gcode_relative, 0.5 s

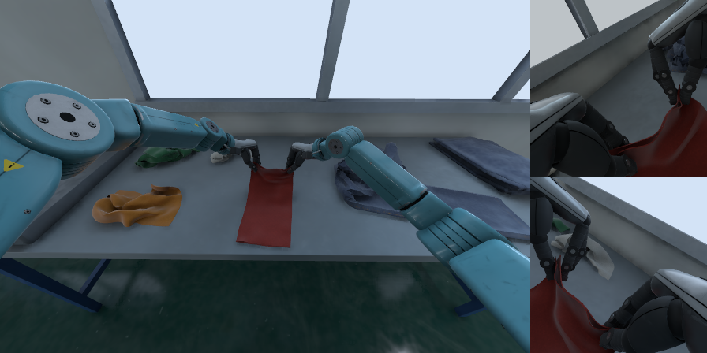R 693 -88 87, 5 33 -94, 95 29 15, 0, tips 17 40 125, 21 52 126, 4 47 126. L 707 31 87, -2 -34 -94, -86 49 -15, 0, tips 15 -37 125, 22 -50 126, 3 -49 125. Base. Head 0 40. Camera 198 0 467, 77 0 -64, 0 -100 0

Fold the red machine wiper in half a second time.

T1 G91 G1 X25.4 Y-3.0 Z-29.6 A-1.0 B0.3 C-1.0 S0.3
T2 G91 G1 X26.3 Y-2.9 Z-27.9 A1.0 B0.4 C0.9 S0.4
